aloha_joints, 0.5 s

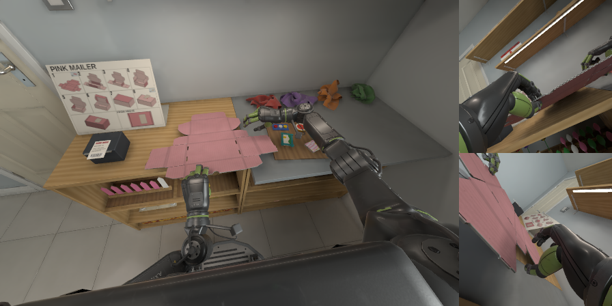R joints 53 33 -42 46 129 -73 -105, 604 -184 64, 30 59 -75, -1 79 62, 52, tips 15 13 125, 24 80 125, 6 80 126, -10 40 66, -21 39 60. L joints -2 23 -63 126 -86 -63 81, 375 36 95, 89 -5 -45, -45 0 -89, 0, tips 15 -38 123, 24 -51 124, 6 -51 124, -10 -43 56, -22 -42 51. Torso joints 360. Base. Head -8 52. Camera 96 -12 541, 61 -9 -79, -14 -99 0
[-0.038, 0.397, -1.094, 2.193, -1.502, -1.099, 1.411, 0.00, 0.015, -0.038, 0.123, 0.024, -0.051, 0.124, 0.006, -0.051, 0.124, -0.010, -0.043, 0.056, -0.022, -0.042, 0.051, 0.929, 0.569, -0.740, 0.809, 2.252, -1.279, -1.834, 0.54, 0.015, 0.013, 0.125, 0.024, 0.080, 0.125, 0.006, 0.080, 0.126, -0.010, 0.040, 0.066, -0.021, 0.039, 0.060, 0.360, 0.000, 0.000, 0.000, -0.141, 0.906]

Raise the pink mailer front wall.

[-0.039, 0.398, -1.093, 2.191, -1.501, -1.100, 1.420, 0.00, 0.017, -0.057, 0.114, 0.021, -0.043, 0.120, 0.005, -0.042, 0.119, -0.010, -0.043, 0.056, -0.022, -0.042, 0.051, 0.859, 0.537, -0.738, 0.897, 2.223, -1.185, -1.824, 0.51, 0.015, 0.015, 0.125, 0.024, 0.080, 0.125, 0.006, 0.079, 0.126, -0.010, 0.040, 0.066, -0.021, 0.039, 0.059, 0.360, 0.000, 0.000, 0.000, -0.141, 0.906]
